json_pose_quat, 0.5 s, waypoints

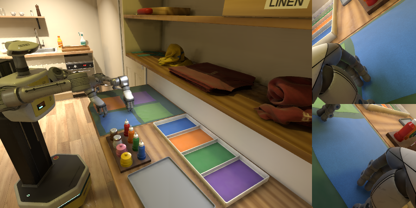R 468 108 20, 0 0 -100, 84 -54 0, 32, tips 15 27 134, 26 74 135, 7 75 135, -11 43 71. L 652 204 21, 0 0 -100, -57 82 0, 32, tips 15 -27 134, 26 -75 135, 7 -75 135, -11 -43 72. Base. Camera 896 -1007 699, -1 89 -46, 100 3 2
{"right": {"position": [0.468, 0.108, 0.020], "rotation": [0.000, 0.877, 0.480, -0.002], "gripper": 0.032, "thumb": [0.015, 0.027, 0.134], "index": [0.026, 0.074, 0.135], "middle": [0.007, 0.075, 0.135], "ring": [-0.011, 0.043, 0.071]}, "left": {"position": [0.652, 0.204, 0.021], "rotation": [0.002, 0.297, -0.955, -0.001], "gripper": 0.032, "thumb": [0.015, -0.027, 0.134], "index": [0.026, -0.075, 0.135], "middle": [0.007, -0.075, 0.135], "ring": [-0.011, -0.043, 0.072]}, "base": [0.000, 0.000, 0.000]}

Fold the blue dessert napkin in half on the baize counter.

{"right": {"position": [0.468, 0.108, 0.016], "thumb": [0.014, 0.027, 0.134]}, "left": {"position": [0.652, 0.204, 0.015]}}
